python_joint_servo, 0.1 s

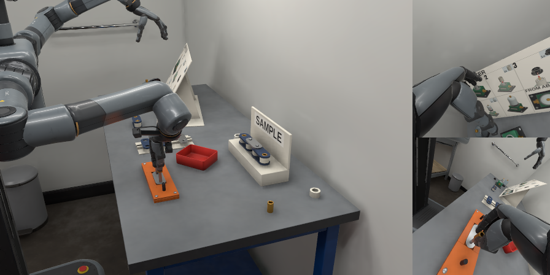R joints -20 85 19 114 125 -79 -69, 394 -371 71, -4 5 -100, 11 99 5, 7, tips 18 34 123, 24 57 125, 6 58 124, -14 43 56. L joints 84 88 -57 91 -91 77 -155, 592 281 321, 1 0 -100, -100 0 -1, 96, tips 17 13 122, 29 -106 123, 6 -107 125, -18 -107 121. Torso joints 641. Base. Camera 140 -1280 560, 37 84 -40, 91 -41 -2
right.servo_j([-0.342, 1.487, 0.335, 1.996, 2.178, -1.372, -1.208])
right.gripper.move(0.007)
right.move_thumb(0.018, 0.034, 0.123)
right.move_index(0.024, 0.057, 0.125)
right.move_middle(0.006, 0.058, 0.124)
right.move_ring(-0.014, 0.043, 0.056)
left.servo_j([1.465, 1.535, -0.993, 1.590, -1.580, 1.337, -2.699])
left.gripper.move(0.096)
left.move_thumb(0.017, 0.013, 0.122)
left.move_index(0.029, -0.106, 0.123)
left.move_middle(0.006, -0.107, 0.125)
left.move_ring(-0.018, -0.107, 0.121)
torso.move(0.641)
base.move(0.000, 0.000, 0.000)

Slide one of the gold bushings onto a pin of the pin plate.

right.servo_j([-0.326, 1.477, 0.290, 1.990, 2.158, -1.354, -1.223])
right.gripper.move(0.000)
right.move_thumb(0.020, 0.046, 0.120)
right.move_index(0.023, 0.050, 0.123)
right.move_middle(0.006, 0.053, 0.122)
right.move_ring(-0.013, 0.043, 0.056)
left.servo_j([1.465, 1.534, -0.993, 1.589, -1.581, 1.338, -2.699])
